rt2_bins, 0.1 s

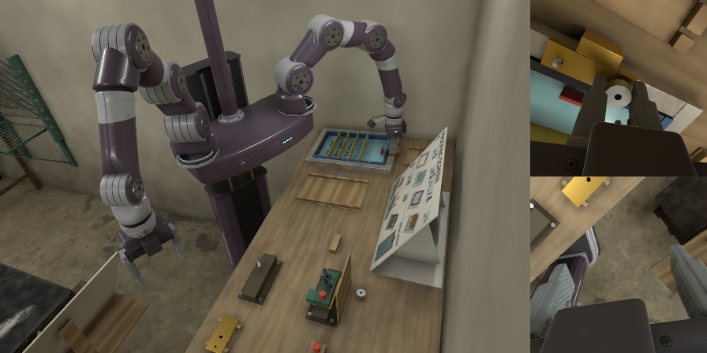R 321 -432 297, 0 0 -100, 0 -100 0, 94. L 161 562 51, 1 0 -100, 74 -67 1, 24. Base. Camera 956 -471 904, -71 39 -59, 57 81 -15

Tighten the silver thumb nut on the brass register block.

0 128 128 128 128 128 128 0 128 128 128 128 128 98 206 128 128 128
